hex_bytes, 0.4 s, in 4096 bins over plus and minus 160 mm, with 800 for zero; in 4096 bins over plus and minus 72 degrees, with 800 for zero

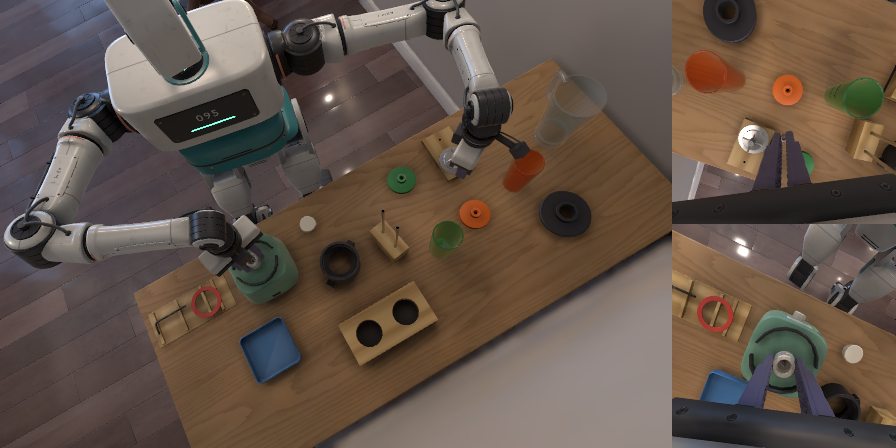R -310 934 218, 0 100 0, 71 0 71, 35. L 201 901 416, 0 100 0, -53 0 -85, 8. Base. Camera 1067, -11 95 31, 99 11 0

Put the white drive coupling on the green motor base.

7EF7FD8298007FD916CD9800800800800800800F59800800800
